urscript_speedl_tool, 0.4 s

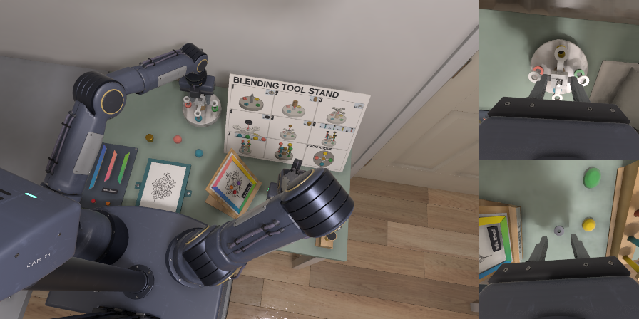R 142 1048 265, 0 100 0, 97 0 -24, 46. L -135 1026 638, -1 100 0, 99 1 -16, 46. Base. Camera 1105, 0 93 37, 100 0 0

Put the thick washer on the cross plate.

speedl(in_tool([0.000, 0.000, 0.000, 0.00, 0.00, 0.00]), a=5) # right
rq_move(149) # right
speedl(in_tool([0.001, -0.004, -0.042, 0.00, 0.00, 0.00]), a=5) # left
rq_move(148) # left
set_base([0.000, 0.000, 0.000])
